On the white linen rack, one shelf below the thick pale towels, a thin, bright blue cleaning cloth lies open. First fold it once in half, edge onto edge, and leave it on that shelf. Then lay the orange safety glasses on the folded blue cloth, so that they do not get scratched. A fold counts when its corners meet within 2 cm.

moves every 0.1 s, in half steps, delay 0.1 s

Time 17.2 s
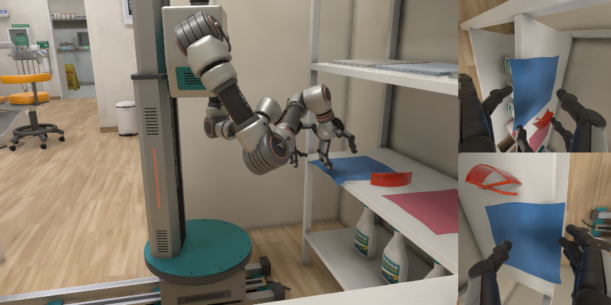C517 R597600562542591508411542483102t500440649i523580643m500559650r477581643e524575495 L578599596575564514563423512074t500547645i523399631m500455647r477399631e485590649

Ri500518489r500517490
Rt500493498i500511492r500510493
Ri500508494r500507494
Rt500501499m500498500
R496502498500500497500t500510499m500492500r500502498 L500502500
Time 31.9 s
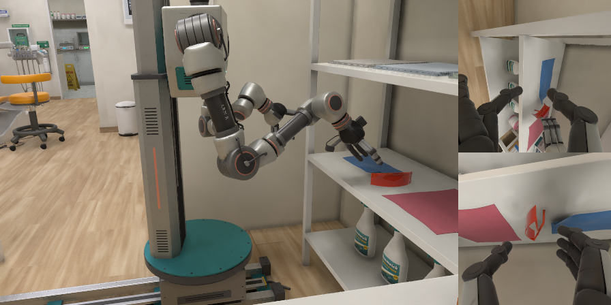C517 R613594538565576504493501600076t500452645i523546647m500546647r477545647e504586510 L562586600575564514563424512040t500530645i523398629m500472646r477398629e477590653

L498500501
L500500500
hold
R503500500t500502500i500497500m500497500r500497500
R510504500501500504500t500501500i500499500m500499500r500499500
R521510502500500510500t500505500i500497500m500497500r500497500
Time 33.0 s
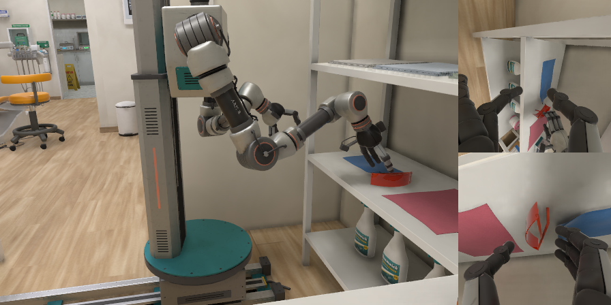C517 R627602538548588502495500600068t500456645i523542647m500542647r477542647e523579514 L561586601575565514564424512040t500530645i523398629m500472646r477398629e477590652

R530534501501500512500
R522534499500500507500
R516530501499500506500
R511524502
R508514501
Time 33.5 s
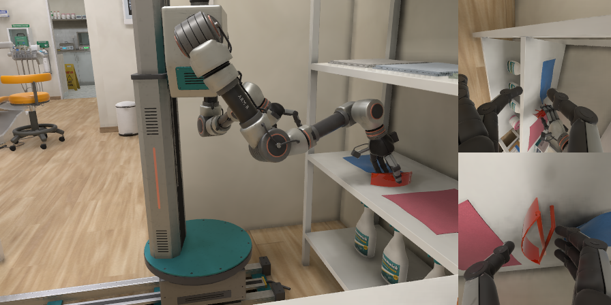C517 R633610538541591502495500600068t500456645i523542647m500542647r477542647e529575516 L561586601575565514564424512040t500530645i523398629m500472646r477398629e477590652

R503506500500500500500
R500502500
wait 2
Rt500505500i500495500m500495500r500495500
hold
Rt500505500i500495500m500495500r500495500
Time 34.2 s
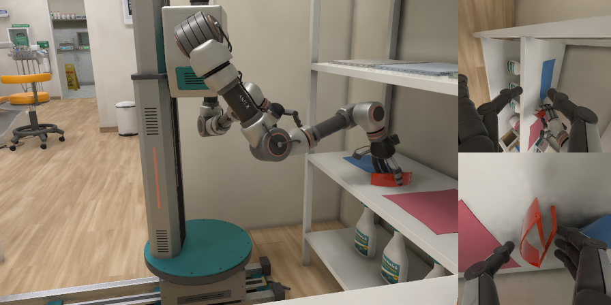C517 R633611538541591502495500600064t500458645i523540647m500540647r477540647e529575516 L561586601575565514564424512040t500530645i523398629m500472646r477398629e477590652

Rt500505500i500495500m500495500r500495500
Rt500505500i500495500m500495500r500495500
Rt500505500i500495500m500495500r500495500
Rt500505500i500495500m500495500r500495500
Rt500505500i500495500m500495500r500495500
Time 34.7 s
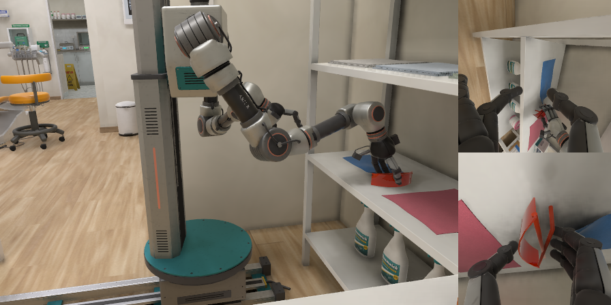C517 R633611538541591502495500600050t500465645i523533647m500533647r477533647e529575516 L561586601575565514564424512040t500530645i523398629m500472646r477398629e477590652

Rt500505500i500495500m500495500r500495500
Rt500501500i500499500m500495500r500495500
Rt500499500m500495500r500495500
Rm500500499r500495500
Rm500501500r500495500
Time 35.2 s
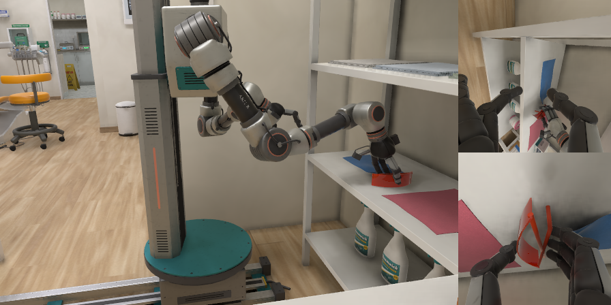C517 R633611538541591502495500600044t500466645i523531647m500528647r477526647e529575516 L561586601575565514564424512040t500530645i523398629m500472646r477398629e477590652

Rr500495500
Rr500495500
Rr500495500
Rt500503499i500498499m500498499r500499499
Rt500507499i500496499m500496499r500498499
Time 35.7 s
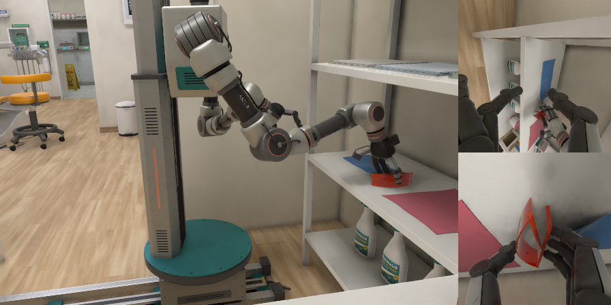C517 R633611538541591502495500600046t500465645i523531647m500529647r477520647e529575516 L561586601575565514563424512040t500530645i523398629m500472646r477398629e477590652

Rt500511498i500495499m500495499r500497499
Rt500510498
Rm500496499r500495498
Ri500495499m500495499
R500494500
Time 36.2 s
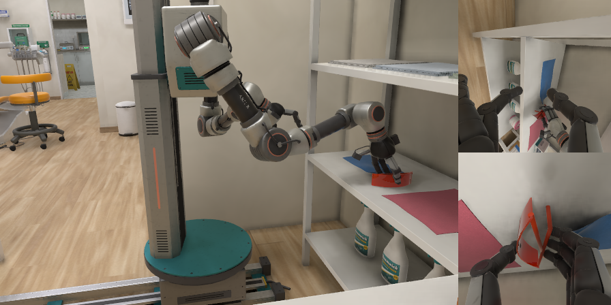C517 R633611538541591502495500600042t500467645i523530646m500528646r477521647e529575516 L561586601575565514564424512040t500530645i523398629m500472646r477398629e477590652

R500484500r500495499
R500472500
R500462500e509496509
R500462500
R500470500
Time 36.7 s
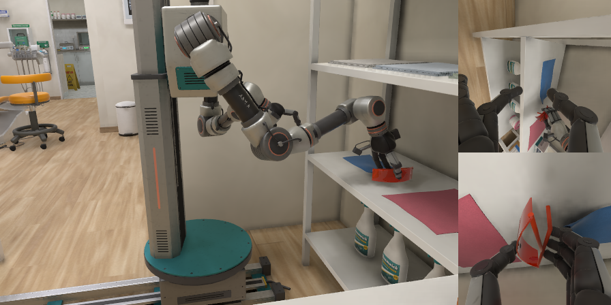C517 R633604538541591502495500600042t500467645i523530646m500527646r477521647e531575517 L561586601575565514564424512040t500530645i523398629m500472646r477398629e477590652

R500482500 L500500500
R500492500
hold
hold
hold
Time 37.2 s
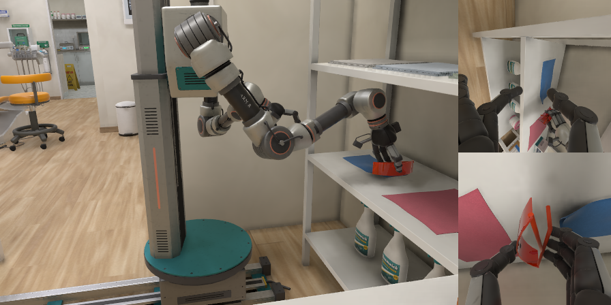C517 R633601538541591502495500600042t500467645i523530646m500527646r477521647e531574517 L561586601575565514563424512040t500530645i523398629m500472646r477398629e477590652

R502500506500494500500
R501500514500484500500
R502502526500472500500
R504502536500462500500
R506502543500454500500
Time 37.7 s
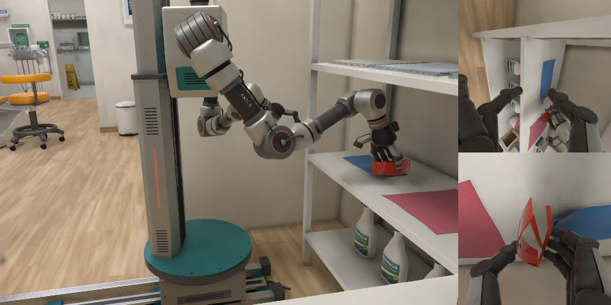C517 R634601544540591509476500597042t500467645i523530646m500527646r477521647e533573516 L561586601575565514563424512040t500530645i523398629m500472646r477398629e477590652

R504502546501452502500
R503500545501452502500
R504502546500450500500
R506502545502450499500
R506502545503452500500
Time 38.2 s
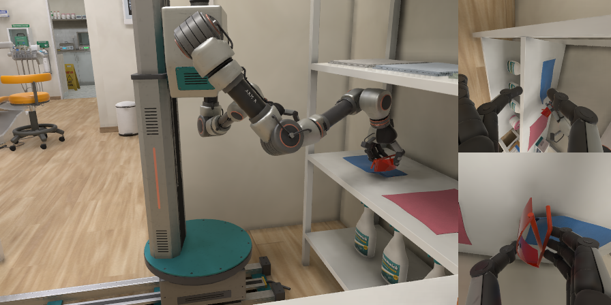C517 R635602557531591526435501576042t500467645i523530646m500527646r477521647e539568514 L561586601575565514563424512040t500530645i523398629m500472646r477398629e477590652

R506500545501452502500
R506502545500450500500e531472515
R504504544500450500500
R502506543500452500500
R503504542502452499500
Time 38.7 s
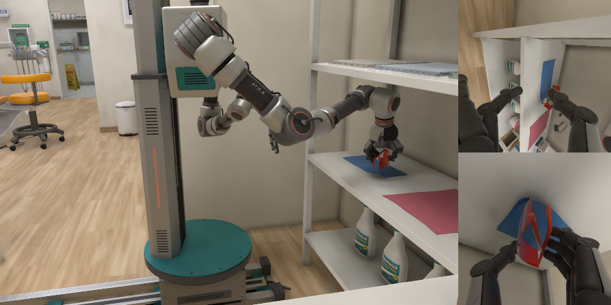C517 R635603569516592537408500538042t500467645i523530646m500527646r477521647e547560517 L561586601575565514563424512040t500530645i523398629m500472646r477398629e477590652

R503506542502452499500
R502506540501452502500
R503506542500452500500
R503506542500454500500
R501508539500460500500
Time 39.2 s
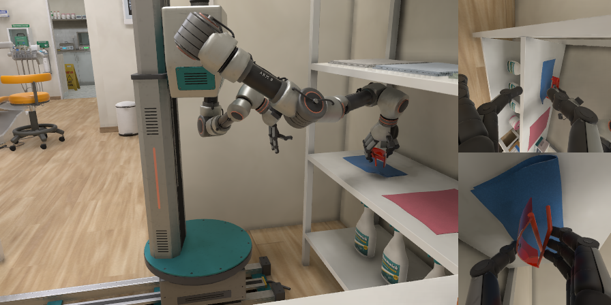C517 R636605581497591541400500494042t500467645i523530646m500527646r477521647e557546527 L561586601575565514563424512040t500530645i523398629m500472646r477398629e477590652

R501512532500470500500
R500516524500482500500
R499516516499492498500
R500514507
R500510500
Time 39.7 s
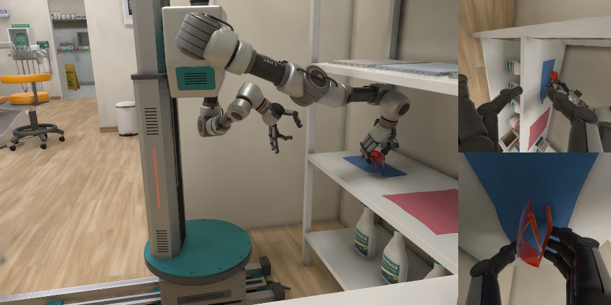C517 R636609587491591540402500478042t500467645i523530646m500527646r477521647e561534540 L561586601575565514563424512040t500530645i523398629m500472646r477398629e477590652

R500506500
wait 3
R500500500t500504499i500497499m500498499r500497499
Rt500501500i500499500m500499500r500499500
Rt500499500i500501500m500501500r500501500
Rt500499500i500502500m500502500r500502500
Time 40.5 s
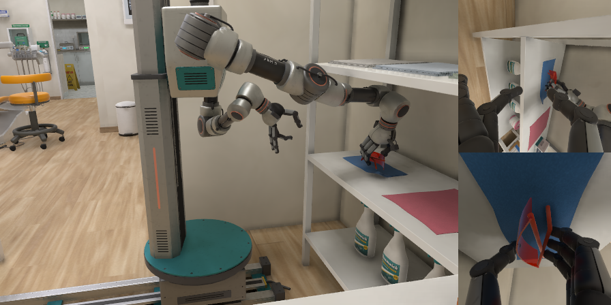C517 R636610587491591540402500478044t500466645i523530646m500528646r477521647e561534541 L561586601575565514564424512040t500530645i523398629m500472646r477398629e477590652

Rt500498500i500503500m500503500r500503500
Rt500497500i500503500m500503500r500503500
Rt500492500i500508500m500509500r500513500
Rt500487500i500513500m500514500r500520500
Rt500490500i500510500
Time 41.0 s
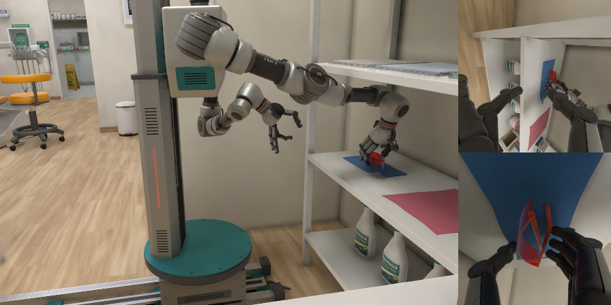C517 R636610587491591540402500478059t500460645i523538647m500536646r477533647e561534541 L561586601575565514564424512040t500530645i523398629m500472646r477398629e477590652

Rt500495500
hold
hold
R500498500503500500500
R500492497507500503500e506498481
R501484492516500505500e507502463
